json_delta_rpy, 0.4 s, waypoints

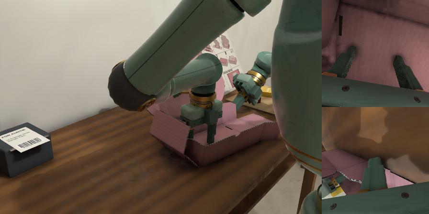R 470 -76 23, -11 76 -65, 9 -64 -76, 0. L 350 131 15, 0 0 -100, 15 -99 0, 69. Base. Camera -317 619 463, 81 -44 -38, -48 -88 0

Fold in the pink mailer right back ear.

{"right": {"position": {"x": -9.8, "y": -2.5, "z": -1.0}, "rotation": {"roll": -0.3, "pitch": -0.1, "yaw": 0.1}}, "left": {"position": {"x": -0.6, "y": 0.4, "z": -11.3}, "rotation": {"roll": 0.1, "pitch": 0.2, "yaw": 0.1}}}
